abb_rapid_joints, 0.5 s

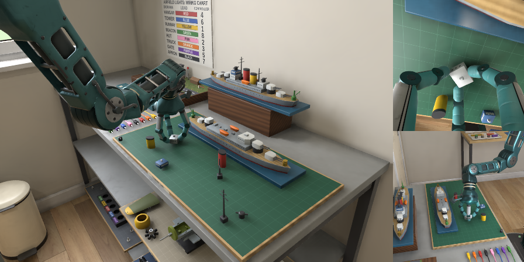R joints -25 18 80 31 -71 127, 463 235 37, 0 0 -100, -26 -96 0, 34, tips 0 -25 153, 23 13 153, -22 13 152. Torso joints 771. Base. Camera 57 -527 491, 49 74 -46, 82 -57 -5
MoveAbsJ [-24.7,17.5,79.5,31.2,-71.4,126.6], vmax, fine, tool0;
g_MoveTo 34.4;
Set_thumb [0.0,-25.1,152.6];
Set_index [22.6,13.0,152.6];
Set_middle [-21.9,12.6,152.3];
Set_torso [771.0];
Set_base [0.0,0.0,0.0];

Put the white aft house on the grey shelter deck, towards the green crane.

MoveAbsJ [-18.9,26.6,81.6,18.3,-72.8,152.1], vmax, fine, tool0;
g_MoveTo 19.4;
Set_thumb [0.0,-21.3,151.2];
Set_index [17.0,9.3,150.5];
Set_middle [-16.5,9.0,150.7];
